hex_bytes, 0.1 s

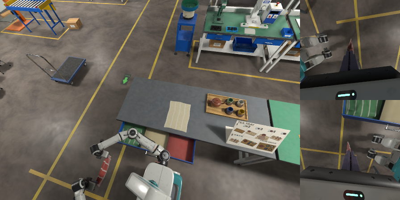R -501 1276 189, -1 100 -5, 96 0 -28, 3. L -561 1277 -16, 1 100 5, -96 0 28, 3. Base. Camera 2284, -7 85 52, 100 8 0

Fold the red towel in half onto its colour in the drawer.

80C802801800800800FF6800800800800800800FB67F680079F
